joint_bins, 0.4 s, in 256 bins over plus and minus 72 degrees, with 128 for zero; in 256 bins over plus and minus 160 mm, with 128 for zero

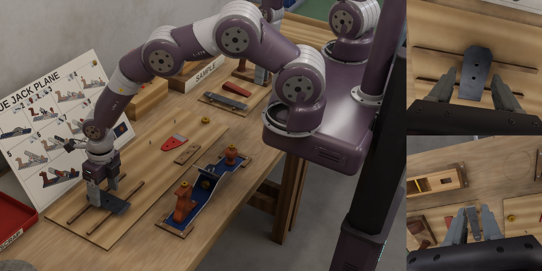R joints 15 29 30 121 1 0 -16, 319 -256 1016, 0 0 -100, 0 100 0, 28. L joints 20 57 46 47 0 30 160, 480 343 894, 0 0 -100, 0 -100 0, 64. Torso joints 895. Base. Camera -217 1101 1836, 38 -71 -59, -86 -51 5

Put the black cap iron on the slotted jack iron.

128 128 128 128 128 128 128 75 128 132 127 126 129 126 127 173 128 128 128 128
